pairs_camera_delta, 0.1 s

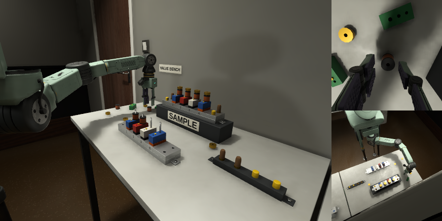R -100 -52 1000, -2 95 31, 83 19 -53, 40. Base. Camera 1175, 1 -95 -32

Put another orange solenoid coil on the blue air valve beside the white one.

position x=+0 y=+11 z=-1 | base forward=+0 left=+0 turn_left=+0.0
